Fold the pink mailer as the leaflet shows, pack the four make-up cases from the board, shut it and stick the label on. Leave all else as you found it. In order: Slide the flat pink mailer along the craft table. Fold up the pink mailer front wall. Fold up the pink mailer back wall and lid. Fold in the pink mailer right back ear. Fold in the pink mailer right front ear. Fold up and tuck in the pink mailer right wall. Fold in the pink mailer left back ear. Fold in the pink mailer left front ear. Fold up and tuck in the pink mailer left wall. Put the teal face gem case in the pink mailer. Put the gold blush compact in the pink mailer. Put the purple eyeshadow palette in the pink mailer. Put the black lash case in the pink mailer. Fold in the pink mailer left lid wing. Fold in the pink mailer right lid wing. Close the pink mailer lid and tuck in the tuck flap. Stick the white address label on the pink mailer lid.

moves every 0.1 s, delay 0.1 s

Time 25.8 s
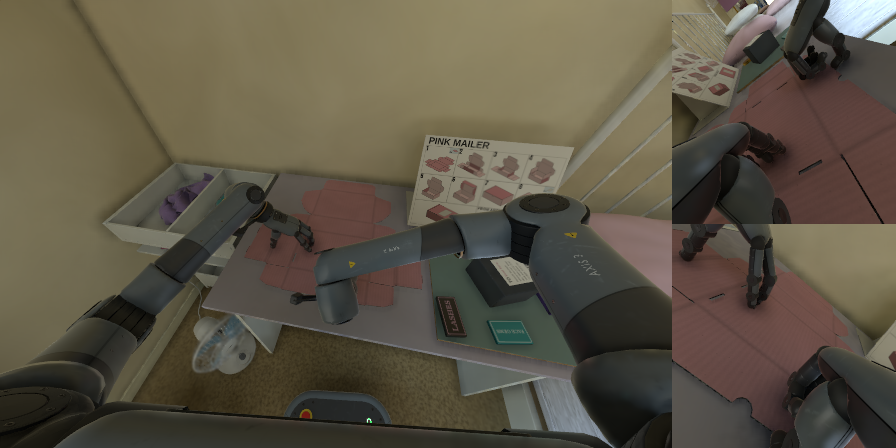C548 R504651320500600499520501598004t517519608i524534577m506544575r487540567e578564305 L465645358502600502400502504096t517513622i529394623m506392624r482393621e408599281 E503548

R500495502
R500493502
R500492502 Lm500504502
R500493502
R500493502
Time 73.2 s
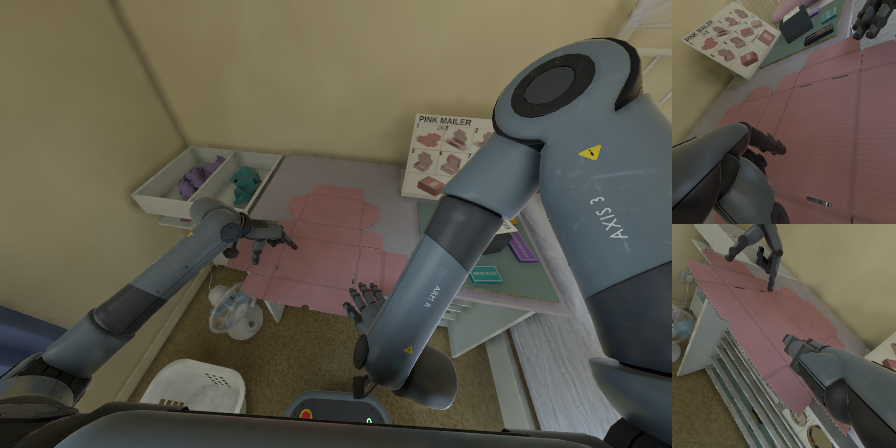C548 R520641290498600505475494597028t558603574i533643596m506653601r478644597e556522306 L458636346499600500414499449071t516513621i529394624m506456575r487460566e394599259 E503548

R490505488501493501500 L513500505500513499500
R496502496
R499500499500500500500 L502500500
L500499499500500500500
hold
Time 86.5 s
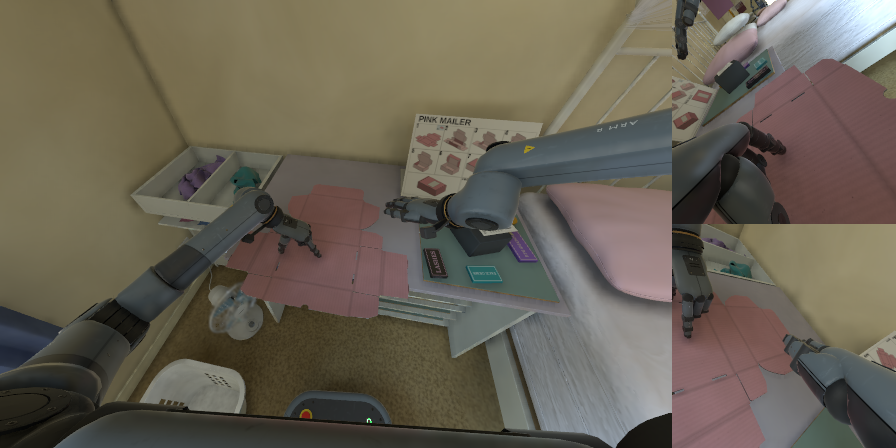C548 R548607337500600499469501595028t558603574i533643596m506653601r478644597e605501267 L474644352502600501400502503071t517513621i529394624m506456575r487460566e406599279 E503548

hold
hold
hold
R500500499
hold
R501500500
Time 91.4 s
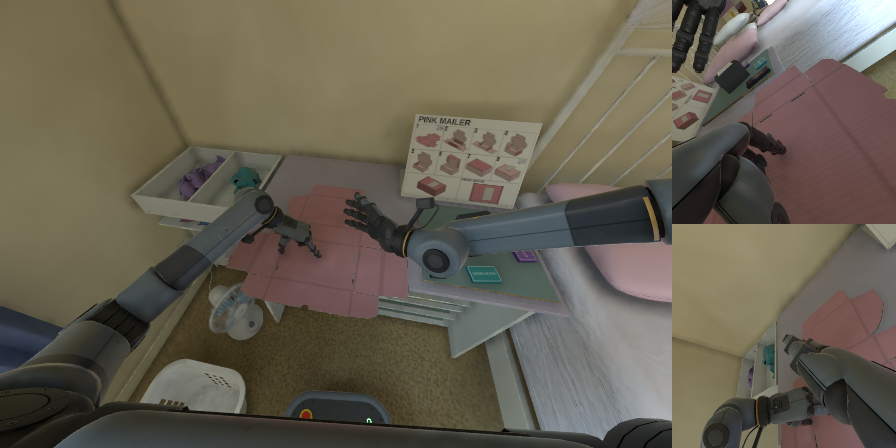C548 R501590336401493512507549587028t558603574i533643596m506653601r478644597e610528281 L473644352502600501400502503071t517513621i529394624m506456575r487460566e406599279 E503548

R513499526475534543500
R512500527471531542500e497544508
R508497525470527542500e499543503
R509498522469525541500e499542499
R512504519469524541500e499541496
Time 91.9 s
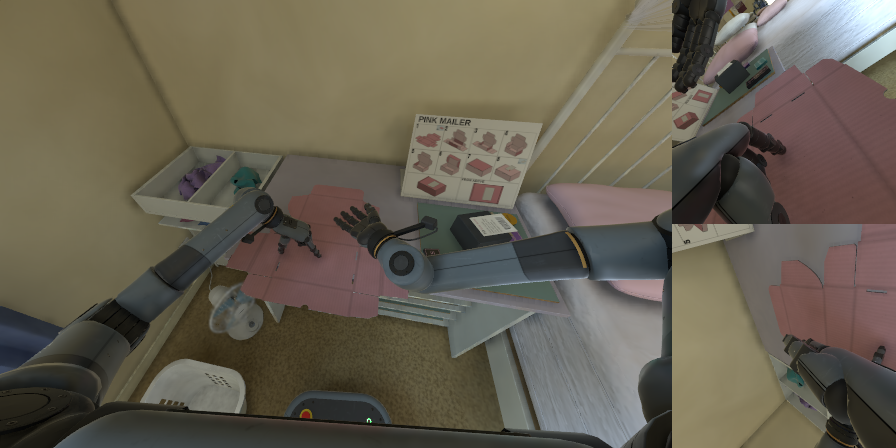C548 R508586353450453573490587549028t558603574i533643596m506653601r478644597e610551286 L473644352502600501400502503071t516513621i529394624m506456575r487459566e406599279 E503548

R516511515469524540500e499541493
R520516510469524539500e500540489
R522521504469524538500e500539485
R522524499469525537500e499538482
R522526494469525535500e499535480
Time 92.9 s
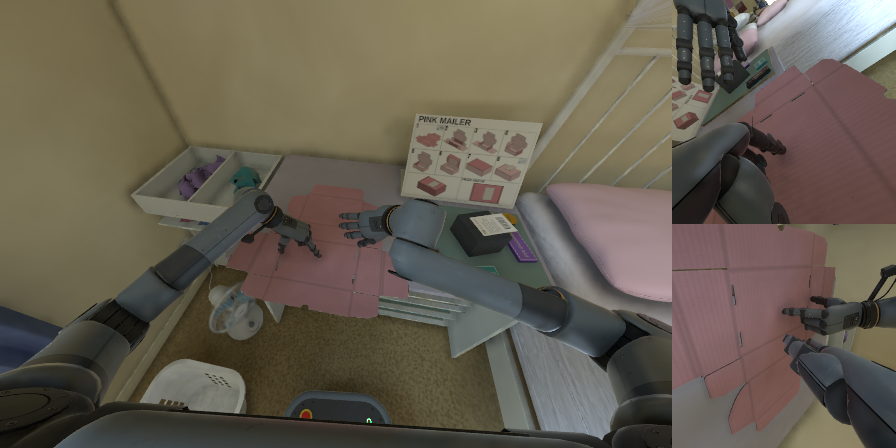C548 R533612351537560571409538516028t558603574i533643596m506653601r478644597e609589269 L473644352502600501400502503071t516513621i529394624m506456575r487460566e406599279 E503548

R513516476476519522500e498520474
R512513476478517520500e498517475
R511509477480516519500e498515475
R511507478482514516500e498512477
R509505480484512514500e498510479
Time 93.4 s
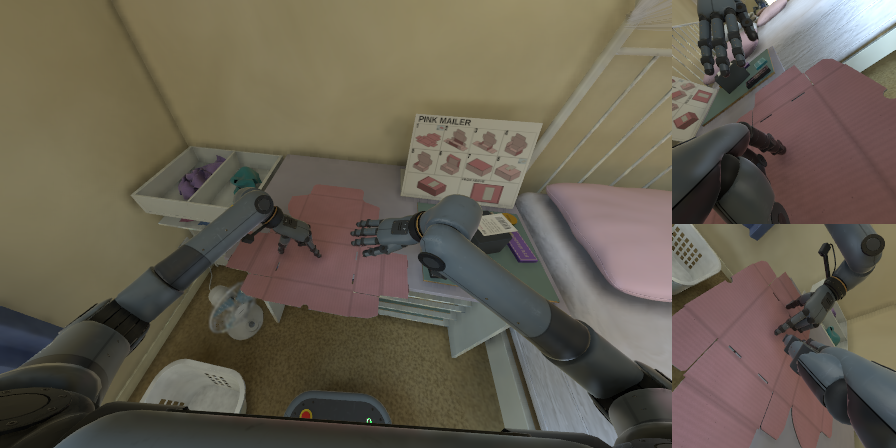C548 R540621337521594527407510536028t558603574i533643596m506653601r478644597e608599254 L473644352502600501400502503071t516513621i529394624m506456575r487460566e406599279 E503548

R508503483486510512500e498508482
R507502485488509510500e498506484
R506501487490507508500e499505487
R504500490493505506500
R503500493495504504500
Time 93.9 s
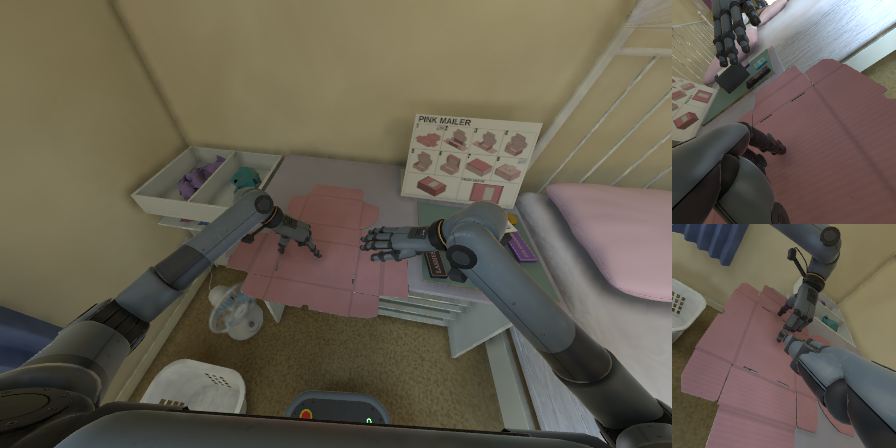C548 R543623327504600503413502550028t558603574i533643596m506653601r478644597e607603244 L473644352502600501400502503071t517513621i529394624m506456575r487460566e406599279 E503548

R502500496497502502500
R501500498498501501500
hold
hold
hold
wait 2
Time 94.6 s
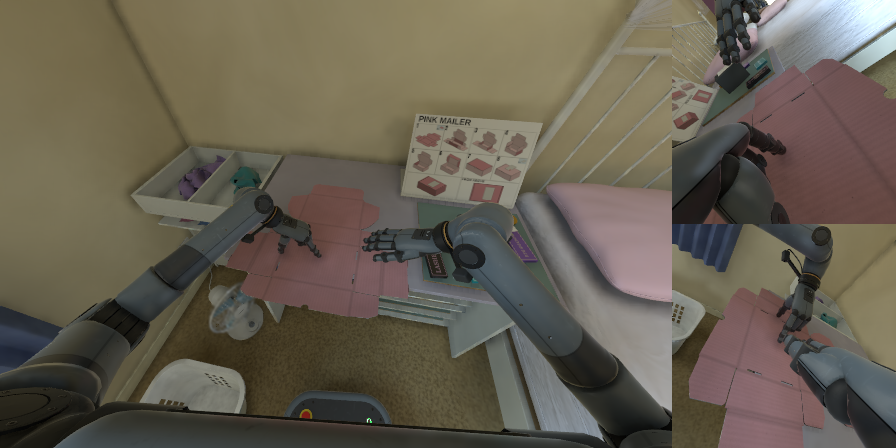C548 R543623325501600499415501552028t558603574i533643596m506653601r478644597e607604242 L473644352502600501400502503071t517513621i529394624m506456575r487459566e406599279 E503548

R499499501
hold
hold
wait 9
L500503500
L499507500500500499500
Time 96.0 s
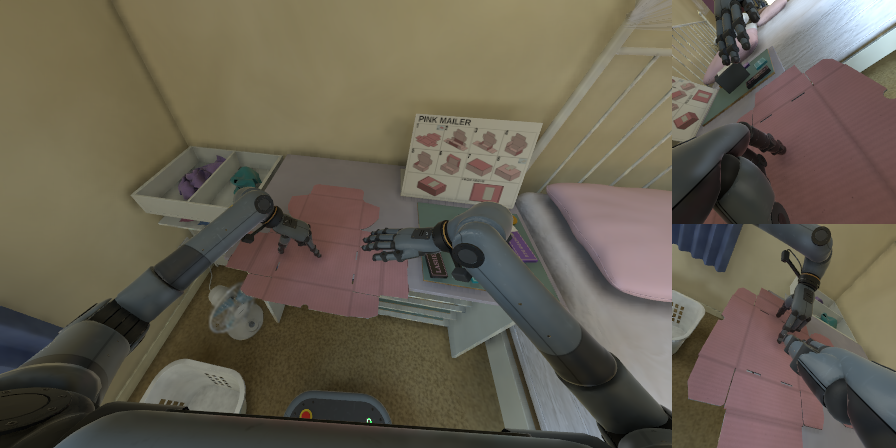C548 R543622326501600499415501552028t558603574i533643596m506653601r478644597e607604243 L473644352502600501400502503071t516513621i529394624m506456575r487460566e406599279 E503548

L499507500
L499505500
L500505500
hold
L499505500
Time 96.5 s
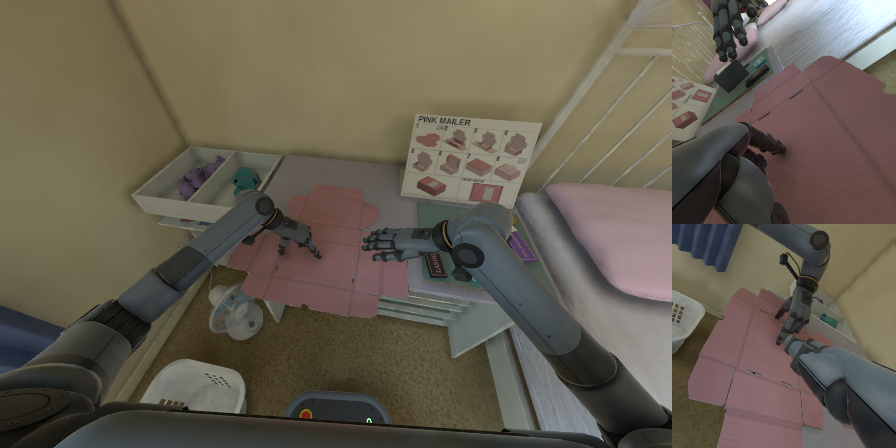C548 R543622326501600499415501552028t558603574i533643596m506653601r478644597e607604243 L473646352502600502400502503071t517513621i529394624m506456575r487460566e406600279 E503548

Lt501499500
hold
Li500501500
Lt501497501
Lt501496501
Lt501495502
Lt501494502
Lt501493502
Lt501493502i500502501
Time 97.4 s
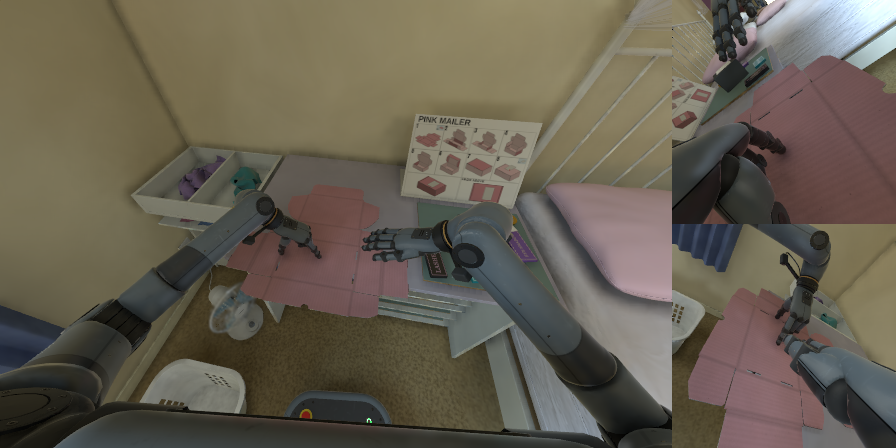C548 R543622326501600499415501552028t558603574i533643596m506653601r478644597e607604243 L473646352502600502400502503071t517513621i529394623m506456575r487460566e406600279 E503548

hold
Lt501494501
Lt501496501
Li500503500
hold
Li500503501
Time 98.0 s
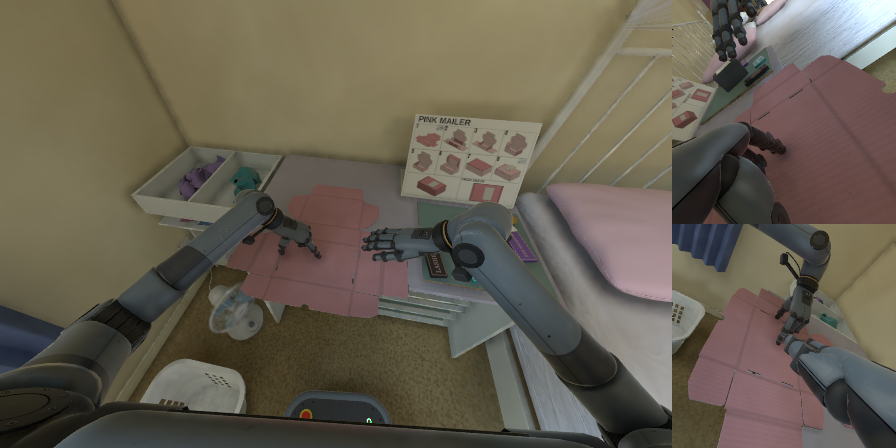C548 R543622326501600499415501552028t558603574i533643596m506653601r478644597e607604243 L473645352502600502400502503070t517512622i529394623m506456575r487459566e406599279 E503548

hold
Lt500496500i499505501
Li499506501
Li499506501
L500505499t500496501i499507502
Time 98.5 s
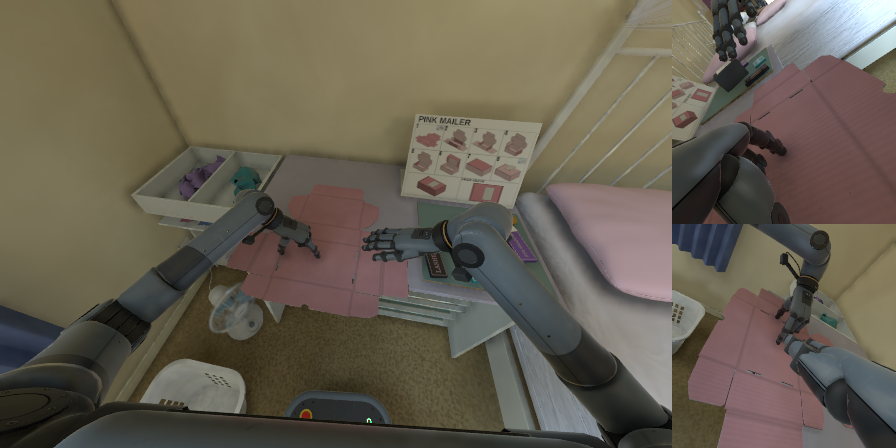C548 R543622326501600499415501552028t558603574i533643596m506653601r478644597e607604243 L473645352502600502400502503069t517512621i529397624m506456575r487460566e406599279 E503548

Li499508502
Li499509503
Li499510503
Re507492500 Li499511503
Re520477503 Li499511502
Re528465505
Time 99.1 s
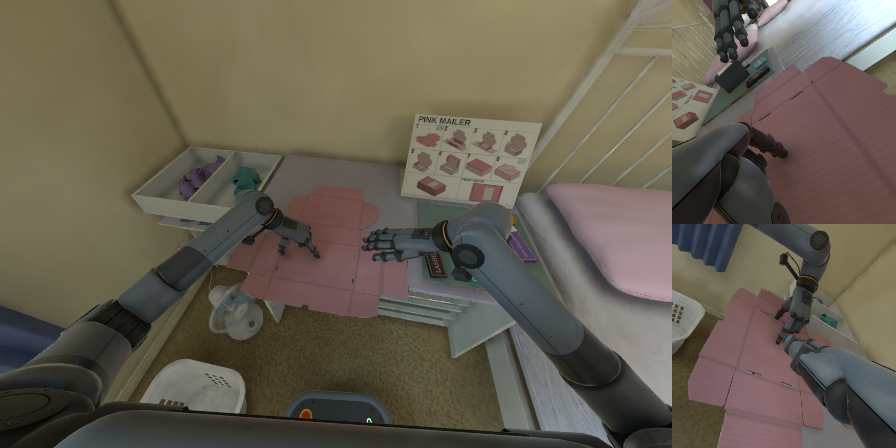C548 R543622326501600499415501552028t558603574i533643596m506653601r478644597e608603243 L474646352503600502400503503067t517512621i528400625m506456575r487460566e406600279 E503548

Re529460506
Re525458507
Re521458508
Re517458508
Re513460508
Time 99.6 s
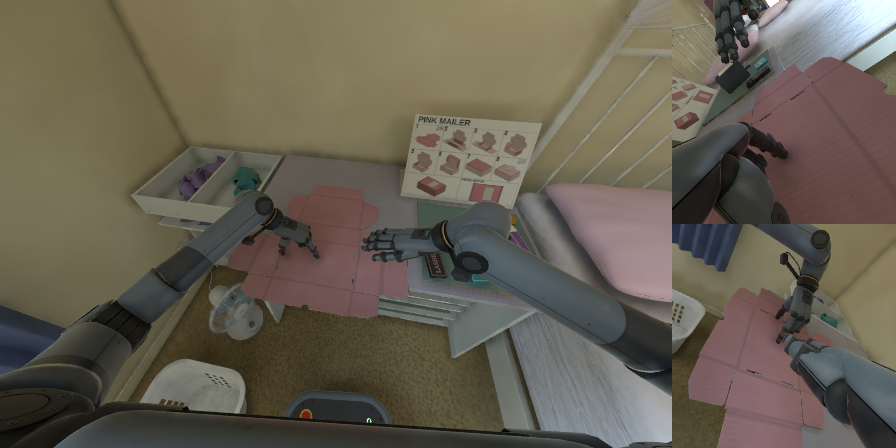C548 R543623326502600499415502552028t558603574i533643596m506653601r478644597e622582247 L474645352504600502400504503066t517512622i528401625m506456575r487460566e406600279 E503548

Re510461508 L499505499
Re507463509
Re505466508
Re503470507
Re501472507
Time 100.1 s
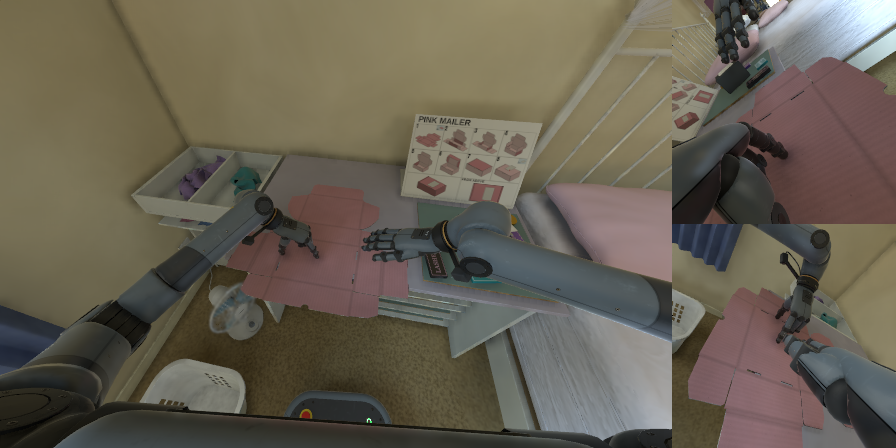C548 R543622326501600499415502552028t558603574i533643596m506653601r478644597e627561252 L473645352504600502400504503066t517511622i528402625m506456575r487460566e406600279 E503548

Re500474507
Re499477506
Re498481505
Re498482505
Re497482506
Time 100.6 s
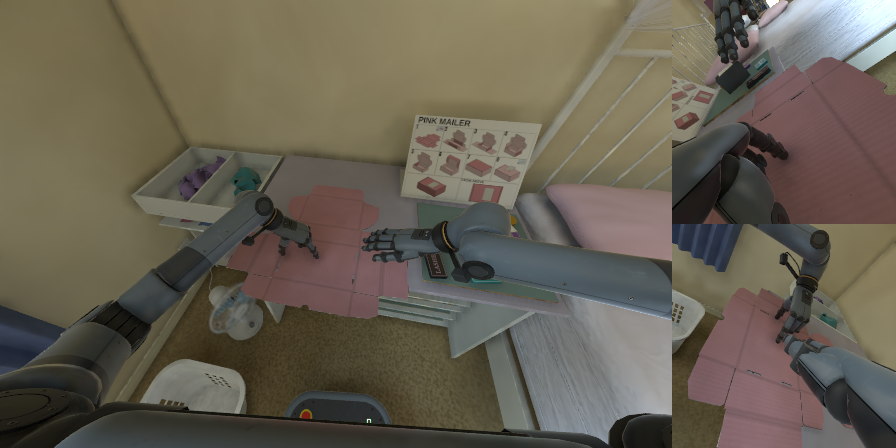C548 R543622326501600499415501552028t558603574i533643596m506653601r478644597e627548256 L473645352504600502400504503065t517511622i528402626m506456575r487460566e406599279 E503548

Re497482506 L499505500
Re497484505
Re497485505
Re496485505
Re496485505
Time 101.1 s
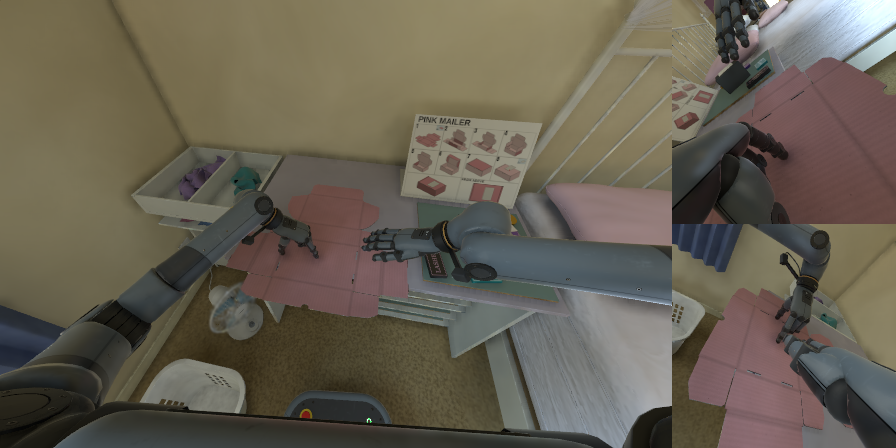C548 R543623326501600499415501552028t558603574i533643596m506653601r478644597e625540258 L473646352504600501400504503065t517511622i528402626m506456575r487460566e406600279 E503548

Re495486505
Re495485505
R499501499e495486505
R494505491e498495502
R487509482501501501500e502505500 Lt501497500
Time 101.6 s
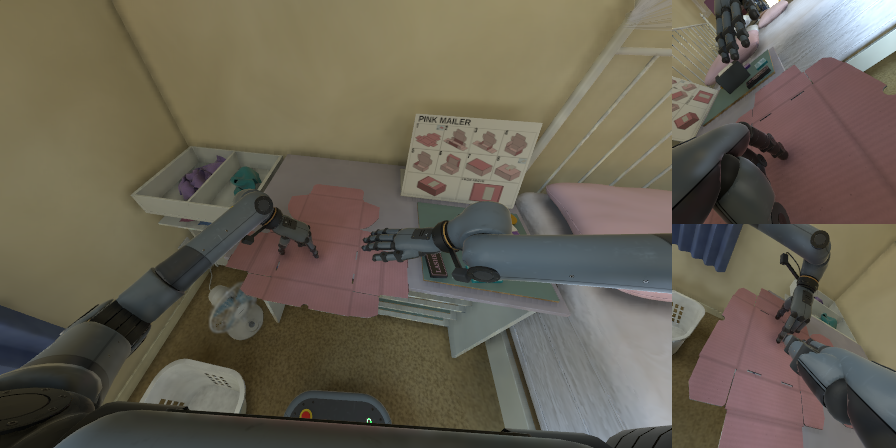C548 R543622325501600499415501552028t558603574i533643596m506653601r478644597e623531261 L473645352504600501400504503065t517511622i528402626m506456575r487460566e406600279 E503548

R483511478e502508501
R484510478501501502500e497499506 Lt501497501
R484510478e495495510
R483510477501501501500e495498512
R482511476501501502500e495503513
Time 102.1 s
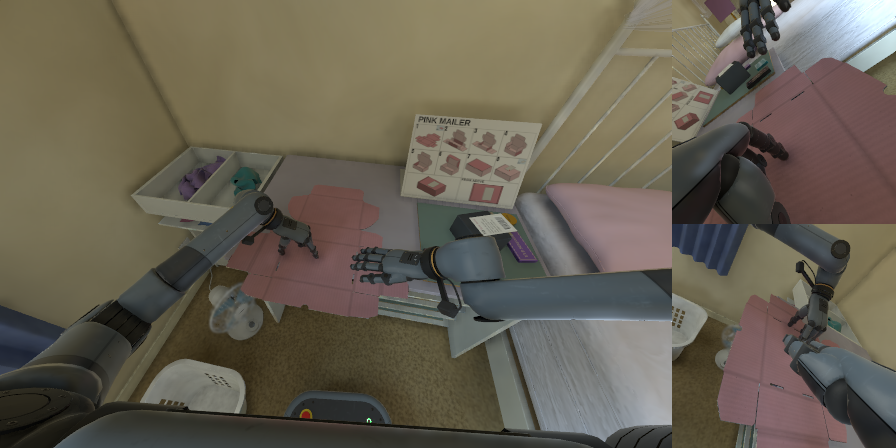C548 R534628313499600501416499554028t558603574i533643596m506653601r478644597e622532263 L473646352504600501400504503065t517512622i528403626m506456575r487460566e406600279 E503548

R481511476e494505515
R481511476500501502500e493506517 L499505499t500497500
R482511476e491507519
R482511477501501501500e488505524
R482511476501501502500e482504529 Lt500496501
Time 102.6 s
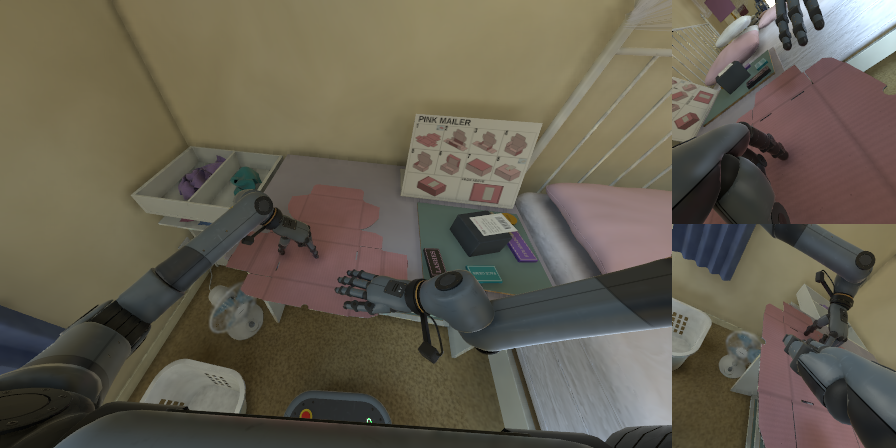C548 R524634300497600502417496556028t558603574i533643596m506653601r478644597e618534272 L473645352504600502400504503065t517511621i528403626m506456575r487460566e406600279 E503548

R482511476501501502500e477503532
R482511476e473505535
R482512476500501501500e472512533
R482513478500501501500e478523525
R482517482500501501500e488537515
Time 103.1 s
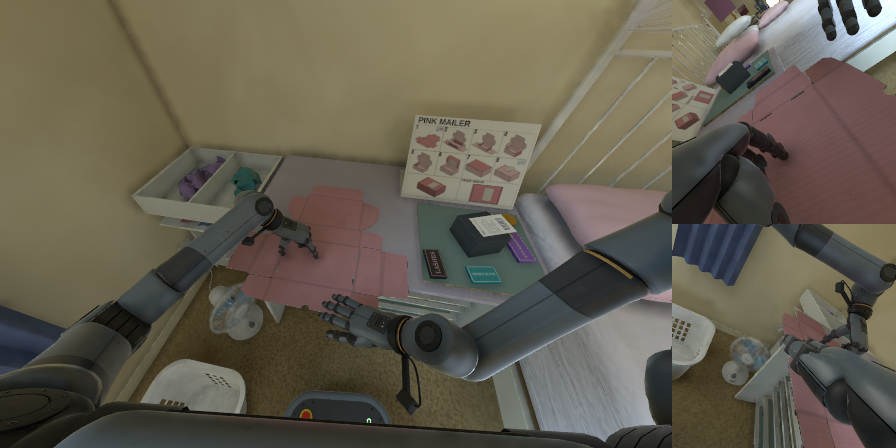C548 R514641287494600504418493557028t558603574i533643596m506653601r478644597e606539289 L473646352504600502400504503064t517511622i528403626m506456575r487460566e406600279 E503548

R482521487 Lt501497500
R482525490e486540510
R483526493e489541504
R486527497e495540497 Lt501496501
R491529501e499537491
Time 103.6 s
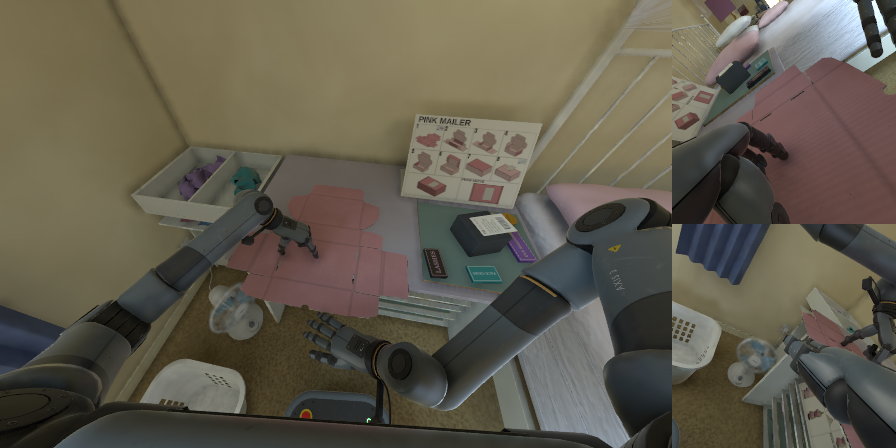C548 R505652280494600504419493558028t558603574i533643596m506653601r478644597e599559296 L473645352504600502400504503065t517511621i528403626m506456575r487460566e406600279 E503548

R495530505e501531490
R497528509e503526488
R500520515e505515490
R504509523e505499496 Lt501497501
R505502522
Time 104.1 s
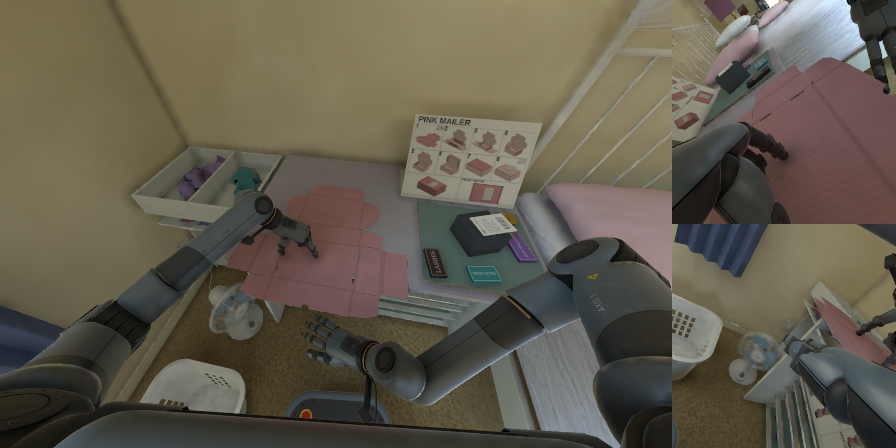C548 R503666285494600504419493558028t558603574i533643596m506653601r478644597e599573291 L473645352504600502400504503064t517511622i528403626m506456575r487460566e406600279 E503548

R502500512 Li499506501
Lt501497500
R500499502r500501499 L499505499
hold
hold
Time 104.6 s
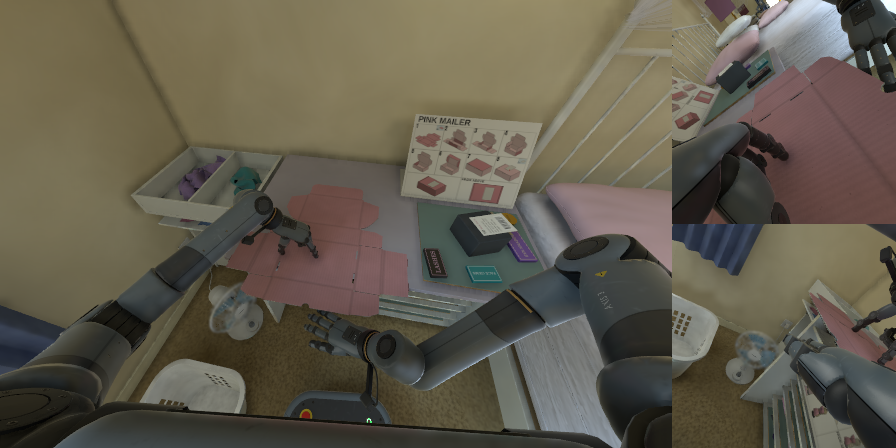C548 R504666290494600505419492558028t558603574i533643596m506653601r478644598e600572291 L473645352504600502400504503064t517511621i528404626m506456575r487460566e406600279 E503548

Rr500501499
Rr500501498
Rr500501498 Lt500497501
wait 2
Rr500501499
hold
R500498501
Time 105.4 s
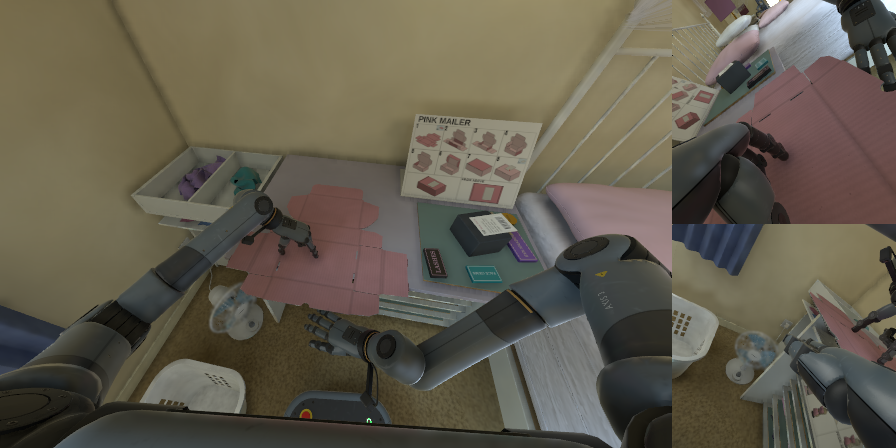C548 R504666290494600505419492558028t558603574i533643596m506653601r478644597e600572291 L473645352504600502400504502064t517510622i528404626m506456575r487460566e406600279 E503548

R500494502
R500489502500500500500
R500486502 Li499505501
R500485501r500501499
R499485501
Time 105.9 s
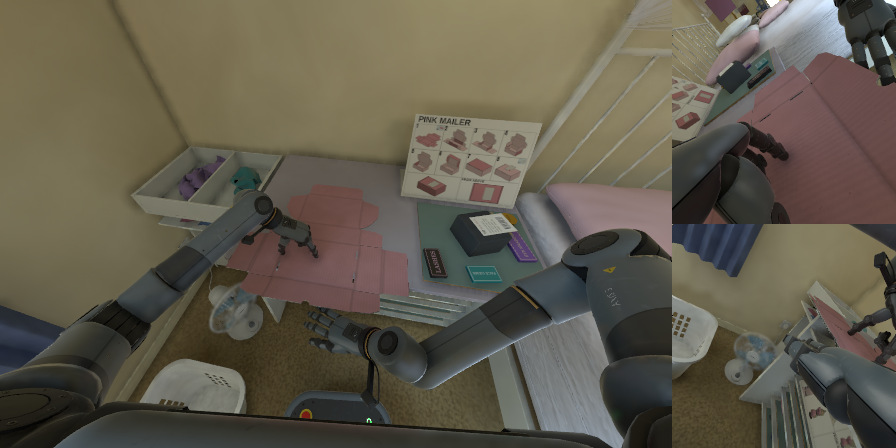C548 R504662290494600504419493558028t558603574i533643596m506653601r478644598e601569291 L473645352504600502400504502064t517510622i528403626m506456575r487460566e406600279 E503548

R499485501
R500485502e501488502 L499506498
R500486504r500503497e501487503
R500486506 L499506498i500505501
R500486506
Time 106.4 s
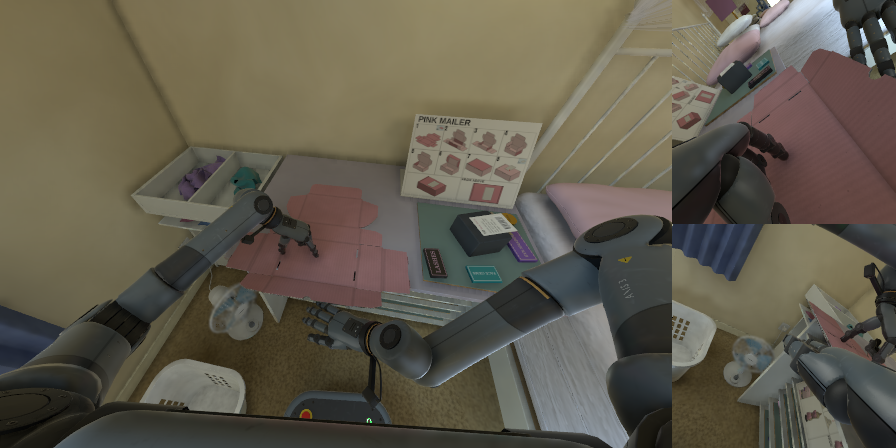C548 R504654291494600504418493557028t558603574i533643596m506653601r478643598e602563292 L473644353504600502400504502063t518509622i528403626m506456575r487460566e406599279 E503548

R501487508r500503495 L499506498
R501487509r500503496 L499506498i500504501
R502488510 L499505498
R502490511
R502491512r500504494
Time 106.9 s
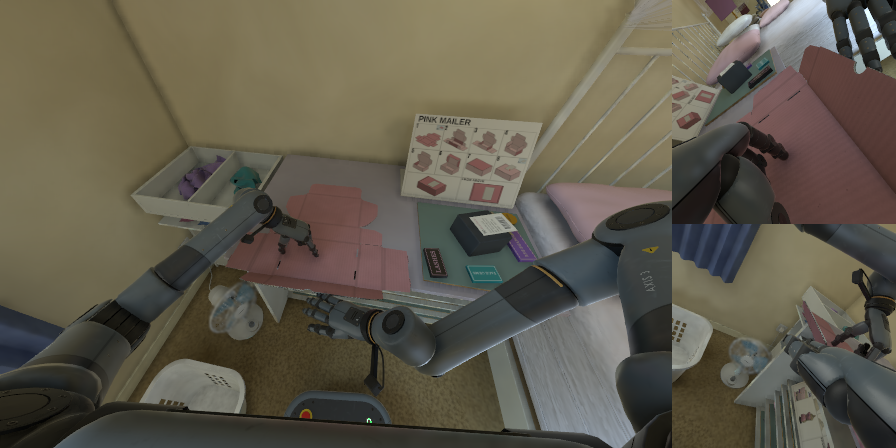C548 R504648294494600504418493557028t558603574i533643596m506653601r478643599e603557292 L473644353504600502400504502063t518509622i528403626m506456575r487460566e406599279 E503548

R502492514 L499506498i500503500
R502494515r500504493
R503496516e500491500
R503497516r499506491e499491501
R503499515r499506490
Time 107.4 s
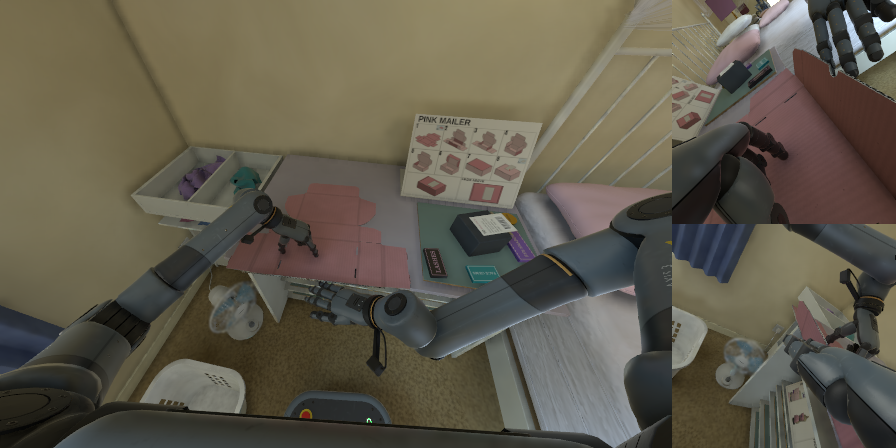C548 R506645300494600504418492557028t558603574i533643596m506653601r479641601e604552292 L473645353504600502400504502062t516508622i528403625m506456575r487460566e406600279 E503548

R503500516
R502501515 L499505498i500503501
R501501508r499505491 L499504499t502500500
Rr500504494
Rr500503496 L499505499t502500500
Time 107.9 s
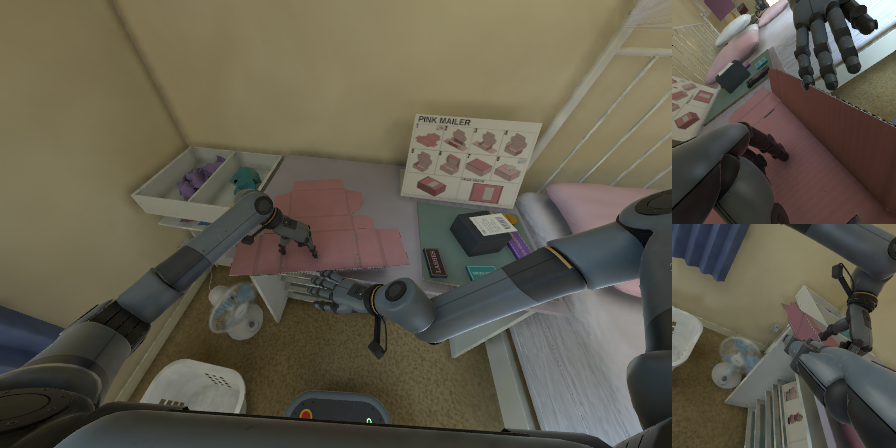C548 R507645306494600505418492557028t558603574i533643596m506653601r478645593e605550292 L473645352503600502400503502060t517508622i528405626m506456575r487460566e406600279 E503548

hold
Rr500503498 Li500501500
Lt502500501
Rr500502499 Li500501500
Lt503500500i500500499
Rr500502499 Lt503501499i500499500
hold
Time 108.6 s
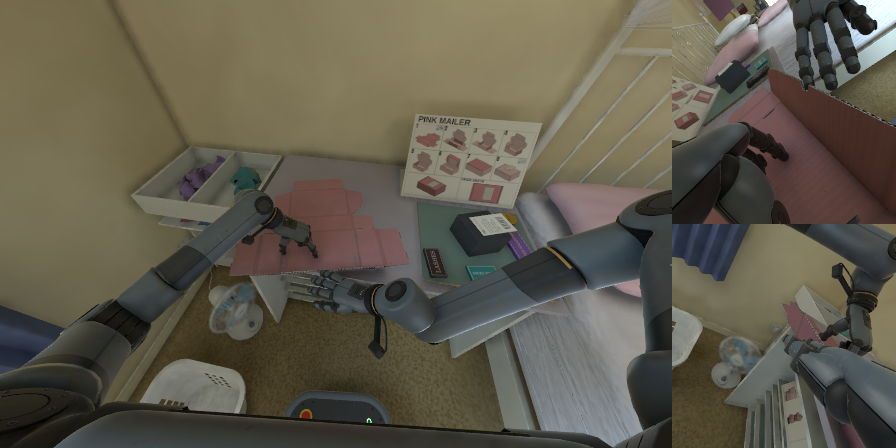C548 R507645306494600505418492557028t558603574i533643596m506653601r478645594e605550292 L473645352503600502400503503060t517507623i528405626m506456575r487459566e406600279 E503548

Rr500501499 Li500501501
Li500501500
hold
Rr500501499 Li500500499
hold
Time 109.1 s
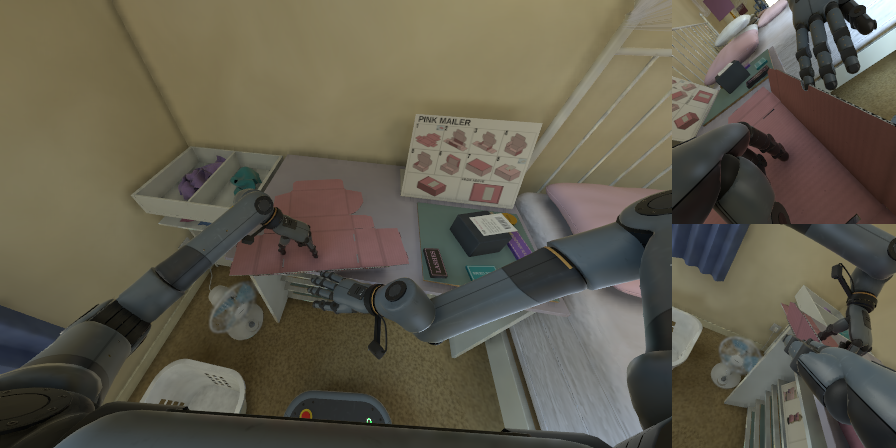C548 R507645306494600505418492557028t558603574i533643596m506653601r478645596e605550292 L473645352503600502400503503061t518508622i528404626m506456575r487460566e406600279 E503548

hold
Lt502500500i500501501
L499505499i500502501
hold
Lt501500500
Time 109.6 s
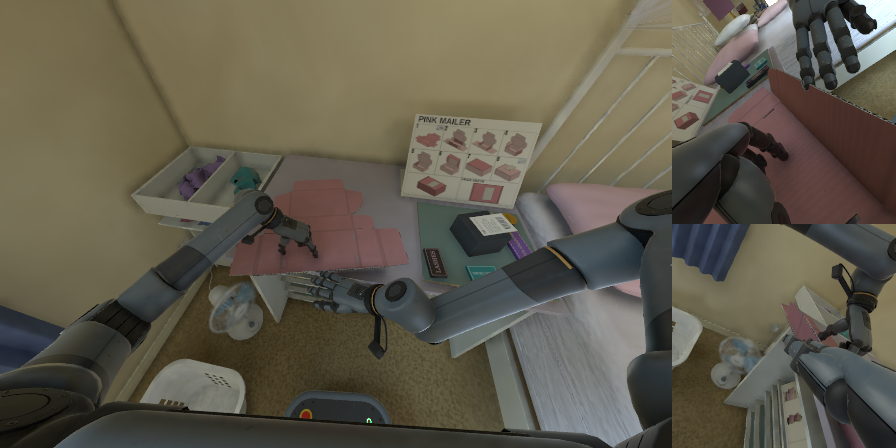C548 R507645306494600505418492557028t558603574i533643596m506653601r478644597e605550292 L473645352503600502400503503061t518508622i528404626m506456575r487460566e406600279 E503548

Li500502500
Li500502501
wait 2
Li500502500
Li500501500
Li500500499
Lt500500501
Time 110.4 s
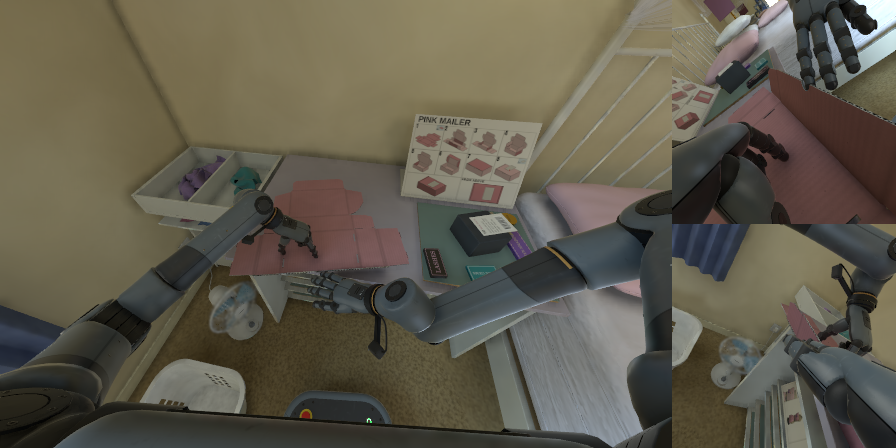C548 R507645306494600505418492557028t558603574i533643596m506653601r478644597e605550292 L473645352503600502400503503061t518508622i528405626m506456575r487460566e406600279 E503548

Li500499500
hold
Li500500501
hold
Lt500501499i500500499
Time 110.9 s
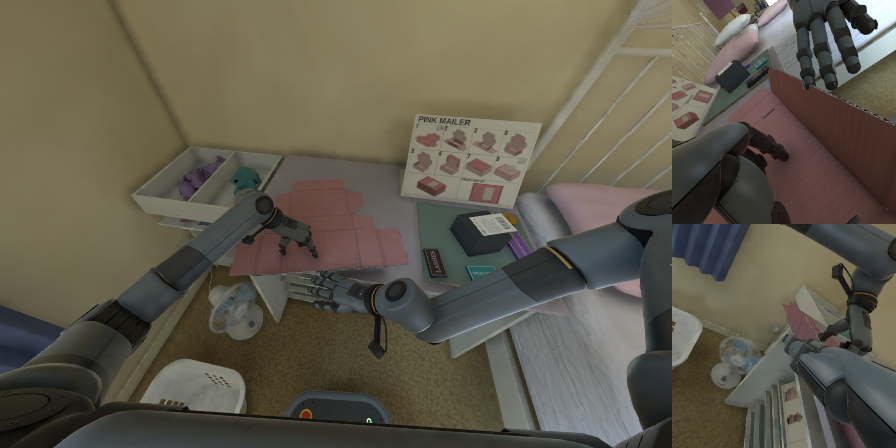C548 R507645306494600505418492557028t558603574i533643596m506653601r478644597e605550292 L473645352503600502400503503060t518507623i528405626m506456575r487460566e406600279 E503548

Li500498499
Li500497499
hold
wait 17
Rr500502499
hold
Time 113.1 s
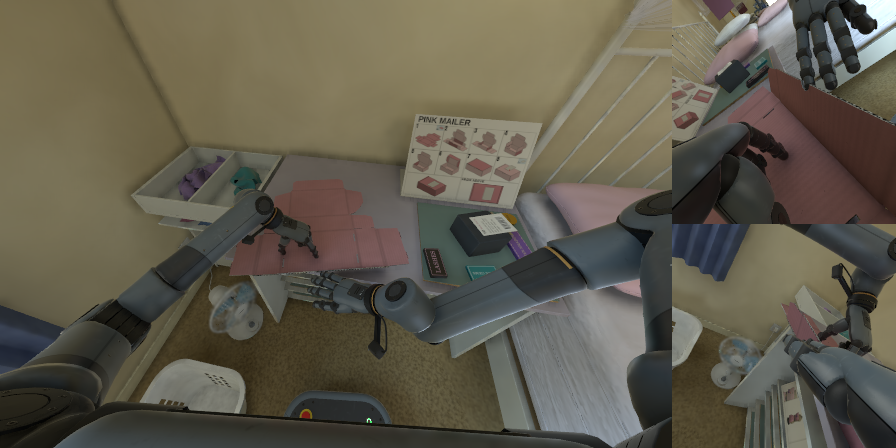C548 R507645306494600505418492557028t558603574i533643596m506653601r478644597e605550292 L473645352503600502400503503062t518508622i528403626m506456575r487460566e406600279 E503548

hold
R501501496r500502497
R502500490
R502499487r500502497
R502499486r500502498
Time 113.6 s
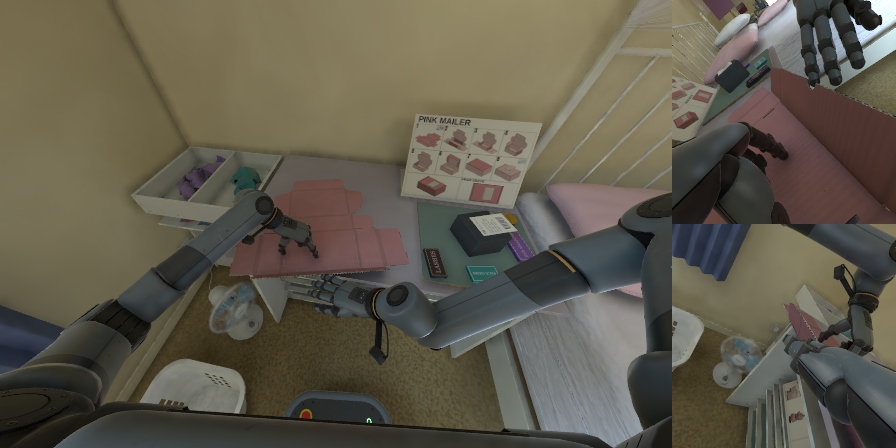C548 R507645303494600505418492557028t558603574i533643596m506653601r478644597e605550291 L473645352503600502400503503062t518508622i528403626m506456575r487460566e406599279 E503548

R501502487
R500505487r500499501e500505500
R500506487r500498502
R499506488
hold
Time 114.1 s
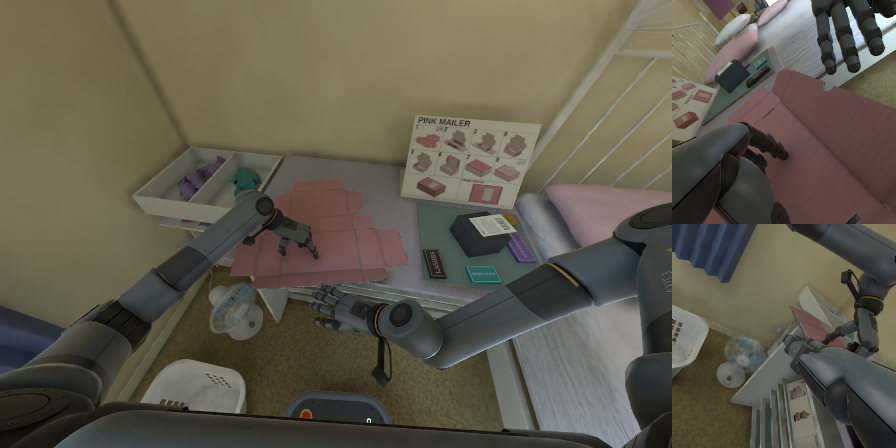C548 R507647296494600505419492558028t558603574i533643596m506653601r478644597e606554290 L473646352503600502400503503062t518508622i528403626m506456575r487460566e406600279 E503548

R500501498 L499505499
hold
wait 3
R500501501 Lt499500500
hold
R500501501
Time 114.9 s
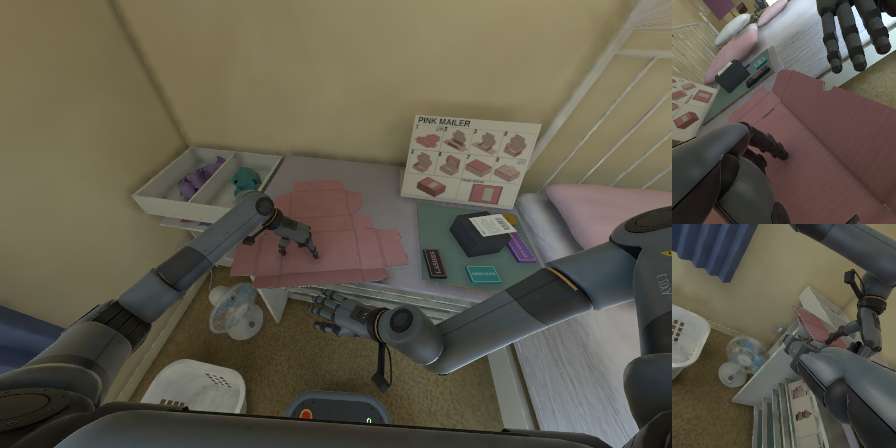C548 R507648295494600505419492558028t558603574i533643596m506653601r478644597e606555290 L473646352503600502400503503062t518508622i528403626m506456575r487460566e406600279 E503548

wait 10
Lt500500501
Lt500500501
Lt501500500
hold
Lt500501499
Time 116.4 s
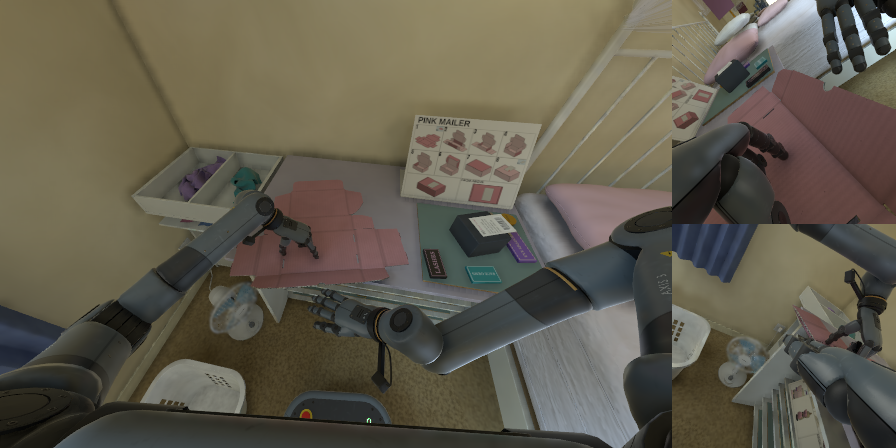C548 R507648295494600505419492558028t558603574i533643596m506653601r478644597e606555290 L473646352503600502400503503061t518508623i528403626m506456575r487460566e406600279 E503548

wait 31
Lt501500500
hold
hold
hold
hold
hold
hold
hold
hold
R496506500502499502500 L499501499
R492512501503498505500 L499498499i500500499
R491514501504497506500 L500496502500498500500i500500499
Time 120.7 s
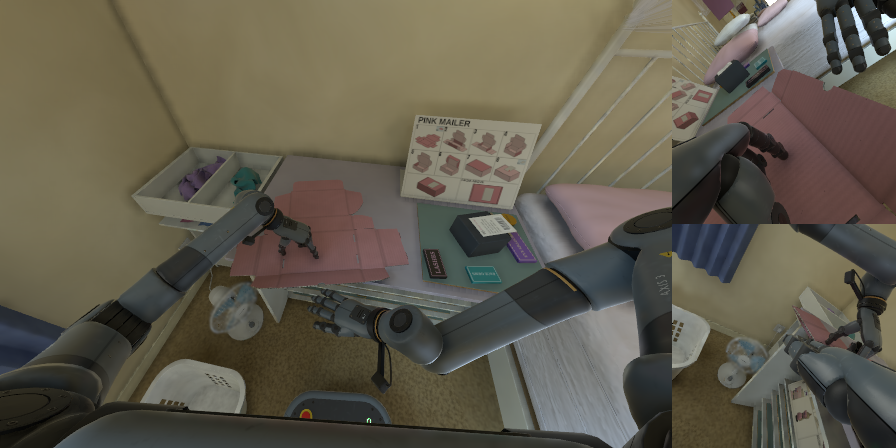C548 R507649295493600506418491557028t558603574i533643596m506653601r478644597e606557289 L473646352503600502400503503062t518508622i528402626m506456575r487460566e406600279 E503548

R492514500504497506500 L501495504500497500500t499504501i500498500
R492514500504498507500 L501496507500496501500t499505500i501493499
R491514501504498507500e500523493 L501499509500496501500i501493499
R491514501504497506500 L501501509500495500500
R491514501504498506500 L501501509500495500500
